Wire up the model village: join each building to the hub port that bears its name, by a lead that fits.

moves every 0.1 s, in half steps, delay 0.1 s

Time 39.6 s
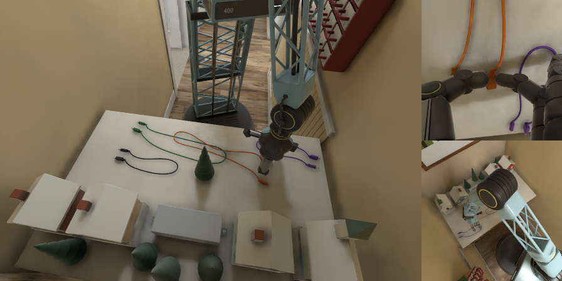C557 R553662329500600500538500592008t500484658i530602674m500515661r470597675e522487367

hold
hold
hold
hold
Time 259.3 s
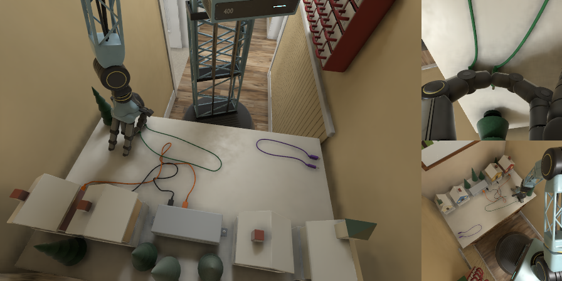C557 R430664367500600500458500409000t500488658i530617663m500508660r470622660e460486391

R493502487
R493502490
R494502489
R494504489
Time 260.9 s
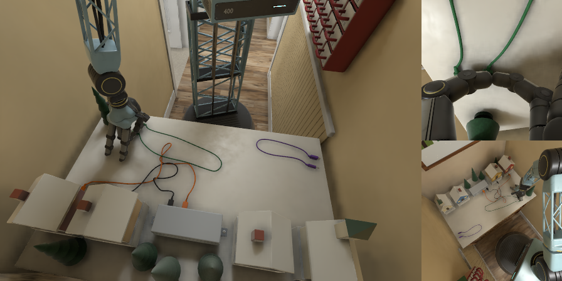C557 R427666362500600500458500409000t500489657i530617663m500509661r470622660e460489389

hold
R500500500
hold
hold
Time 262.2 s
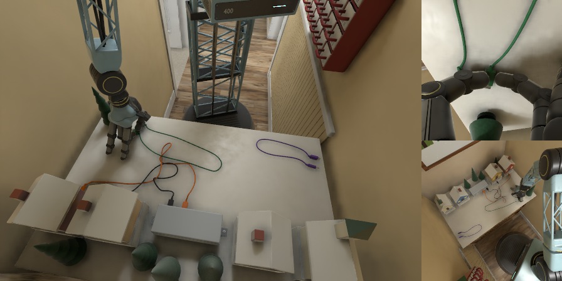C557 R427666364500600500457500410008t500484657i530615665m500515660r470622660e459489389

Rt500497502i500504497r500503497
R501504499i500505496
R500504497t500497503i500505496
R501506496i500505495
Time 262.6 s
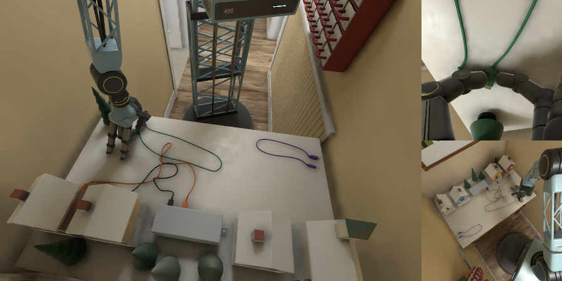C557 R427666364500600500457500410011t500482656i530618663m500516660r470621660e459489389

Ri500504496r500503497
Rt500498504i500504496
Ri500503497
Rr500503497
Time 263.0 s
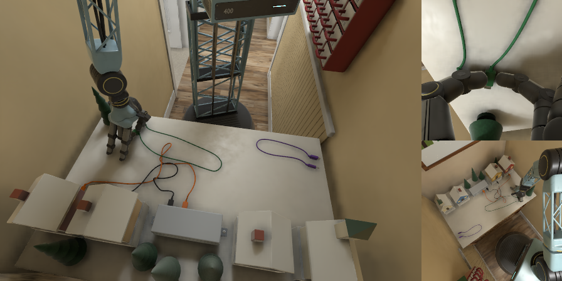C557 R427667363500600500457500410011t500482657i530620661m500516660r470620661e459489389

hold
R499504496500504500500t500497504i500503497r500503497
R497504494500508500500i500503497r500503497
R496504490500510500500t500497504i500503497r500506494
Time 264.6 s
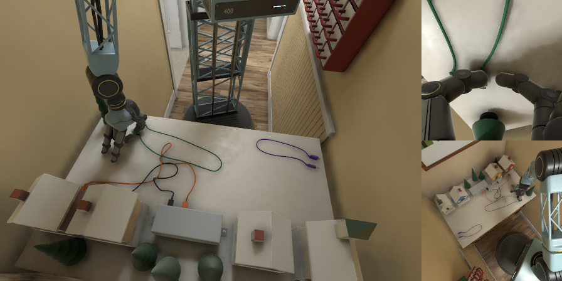C557 R426666360500600501443501418011t500482659i530623658m500516660r470619662e462490386

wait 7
Rt500498502
hold
hold
hold
hold
hold
hold
Rt500497502
hold
hold
hold
R501500504500496500500t500496502m500502500
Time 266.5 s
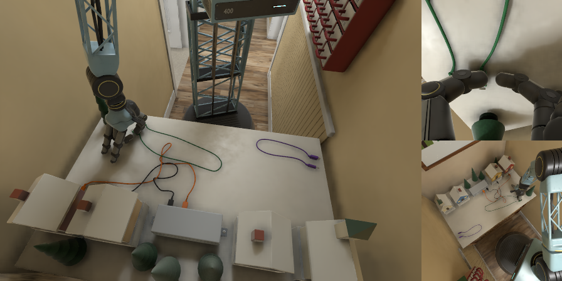C557 R426666360500600501443500418011t500482658i530625657m500516660r470619662e462490386

R504498507500494500500
R507496510t500496501m500501500
R508498511
R507502510
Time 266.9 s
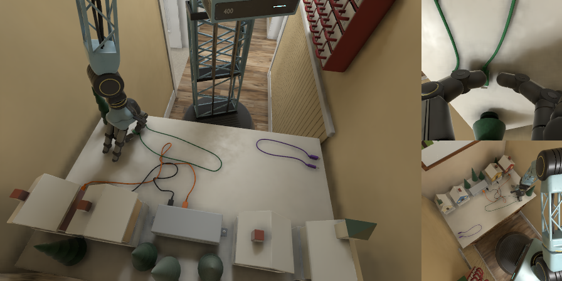C557 R427666362500600501446501416015t500479659i530625657m500517660r470619662e462489387

R503504509
R504504507t500499500
R504504507
Rt500500501
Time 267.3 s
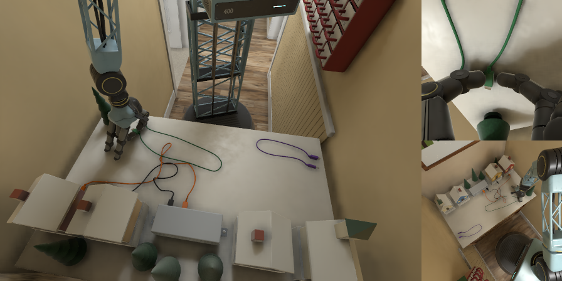C557 R428666363500600501446501416015t500479658i530625657m500517660r470619662e461489387

R500504503t500500501
Rt500501501
R499504499
R499504499
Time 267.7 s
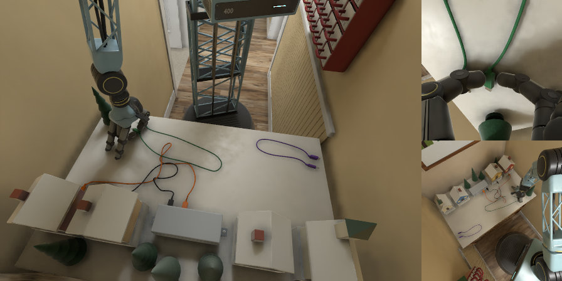C557 R428666364500600501446501416015t500479658i530625657m500517660r470619662e461489388

Rt500501501
hold
Rt500501501
hold
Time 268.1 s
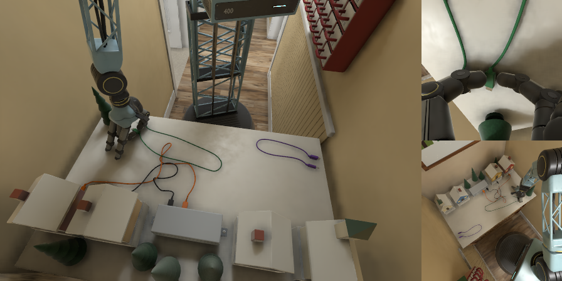C557 R428666364500600501446501416014t500480658i530625657m500517660r470619662e461489388

hold
hold
hold
Rt500498502
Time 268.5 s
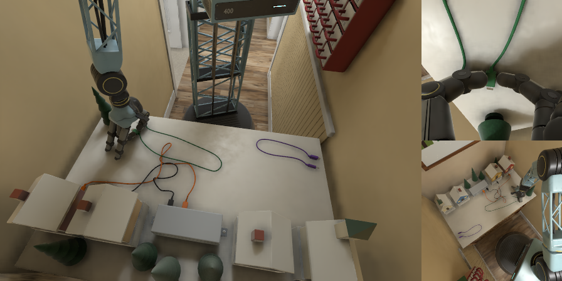C557 R428666364500600501446501416012t500482657i530625657m500517660r470619662e461489388

hold
R500502500
R500500500t500497503
R500500503
R501502504t500497502
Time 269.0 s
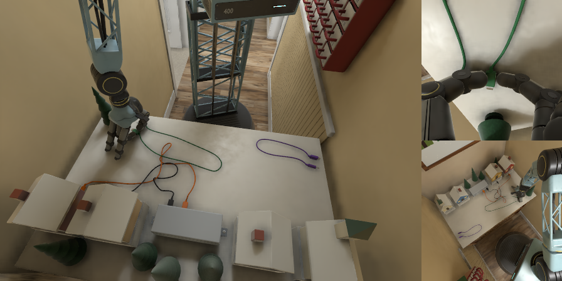C557 R428666364500600501446501416013t500482658i530625657m500517660r470619662e461489388

Rt500497502
R501506501
hold
R499504499t500501499
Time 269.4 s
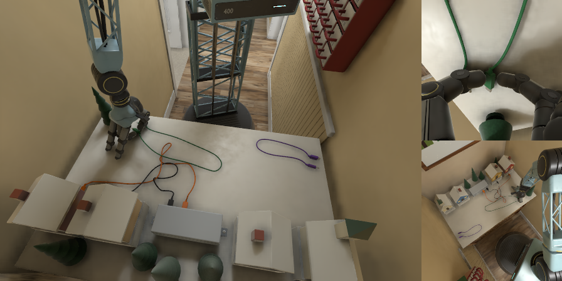C557 R428667364500600501446501416015t500479659i530625657m500517660r470619662e461489388

R499500499
hold
Rt500501499
hold
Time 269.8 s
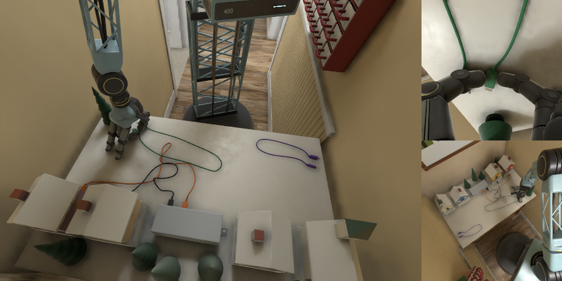C557 R428667364500600501446501416015t500479659i530625657m500517660r470619662e461489388

hold
R500502500
R501502499t500502500m500498500
Rt500505500m500495500
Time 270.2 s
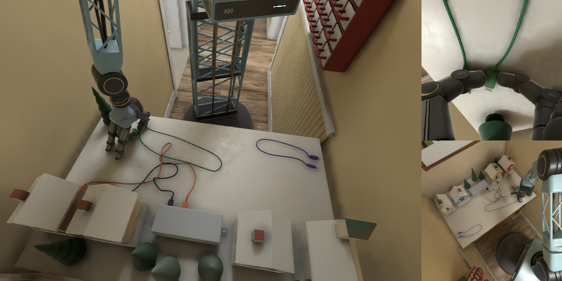C557 R428667364500600501446501416014t500480658i530625657m500517660r470619662e460489388

Rm500495500
Rt500501499m500498499
Rt500502498i500496504m500495496r500504497
R500502500t500504496i500493506m500492494r500499501
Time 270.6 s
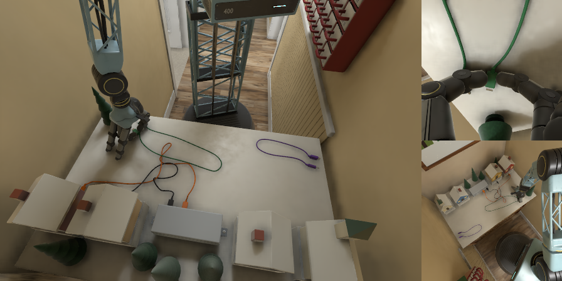C557 R428667364500600501446501416012t500482659i530625657m500517662r470619662e461489387

Rt500504497i500493506r500495504
Rt500503499i500492506m500494497r500492506
Rt500503499i500492506m500493497r500493505
R497498497i500492506r500494504
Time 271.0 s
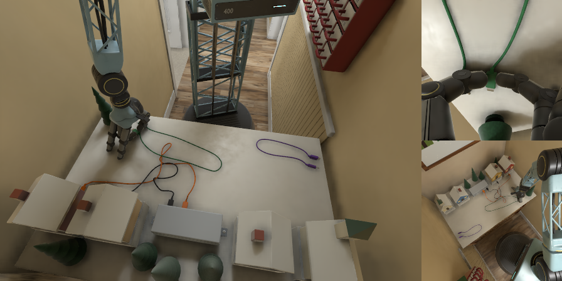C557 R428667364500600501446501416010t500482657i530617663m500516660r470615665e461489387

R494496494i500492505r500492505
R492496486500504500500i500492505r500492505
R486498477500510500500t500505498i500493505m500492497r500492505
R482500473500514500500i500492505r500493504
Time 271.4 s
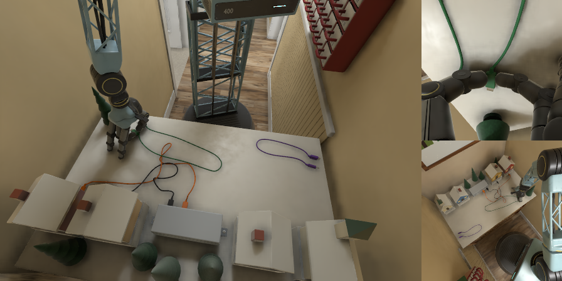C557 R427667363500600500445500417010t500482658i530608670m500515660r470608670e461489387

R483502474501514499500i500496502r500494503
R489502483501510499500t500505497i500500499m500493496
Ri500499500r500495502
Ri500496502r500495502
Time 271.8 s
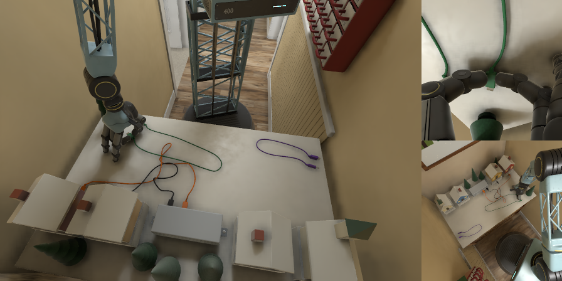C557 R424666358499600499438499422010t500482658i530603673m500515660r470601674e462491385

Ri500494503r500495502
R501504501501500499500
R501504501499504501500
R501504501496508504500i500495502r500495502
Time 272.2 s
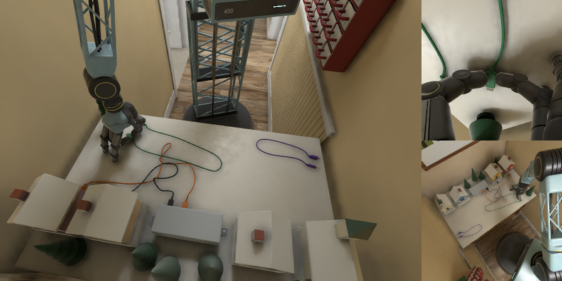C557 R424666357499600499437498422010t500482658i530601674m500515660r470599674e462491385

R501504501494512506500
R501504501496514504500t500504498m500495497r500498501
Rt500501499i500501500m500498499r500501500
Rt500499500i500502499m500501500r500503499
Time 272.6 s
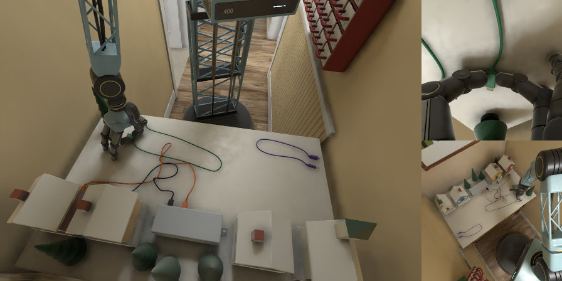C557 R424667357495600495431493428010t500482658i530597675m500515660r470596675e462490386

Ri500502499r500502499
Rt500498500m500501500
Rm500502500
Rt500498500i500501500
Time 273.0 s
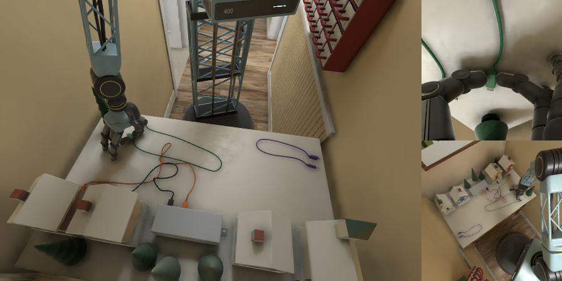C557 R424667357495600495431493428012t500480658i530599674m500516660r470598674e462490386

R500502500494500503500t500499500
R501504501491500506500
R501504501493500507500i500509495r500510495
R500502500494500506500i500512493r500513493
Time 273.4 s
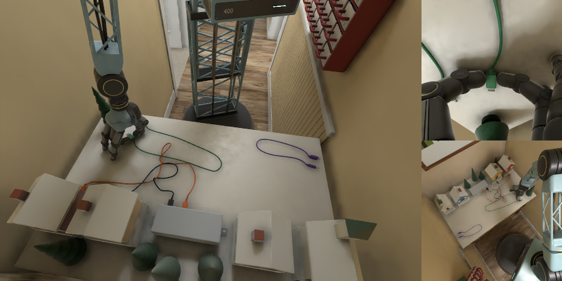C557 R424667357492599492431489428015t500479658i530600674m500517660r470598674e460490388

R501502499
hold
Rt500501500
hold
